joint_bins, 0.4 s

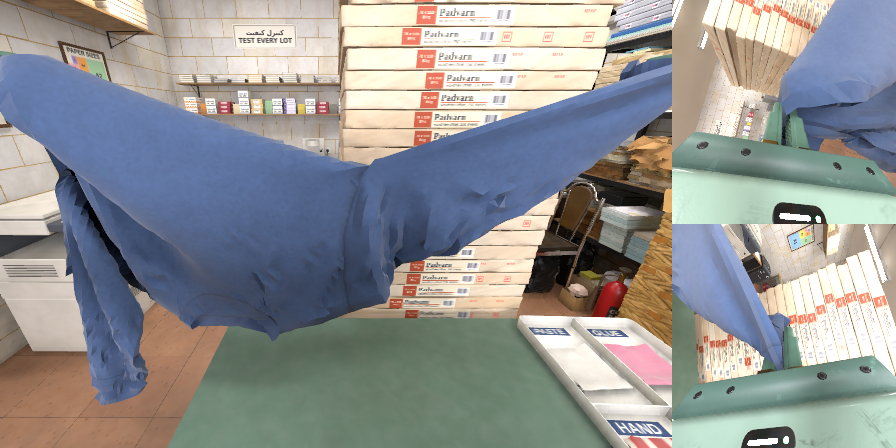R joints 96 62 -31 75 131 -87 -77, 520 -401 1561, 77 62 -14, 18 0 98, 3. L joints 90 54 -14 77 124 -98 -70, 520 400 1561, 78 -62 -13, -17 -1 -99, 7. Torso joints 434. Base. Head 0 22. Camera 130 2 1509, 93 0 -38, 0 -100 0

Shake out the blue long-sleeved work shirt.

129 127 127 128 128 127 129 10 128 128 128 127 129 128 127 13 128 128 128 128 128 128
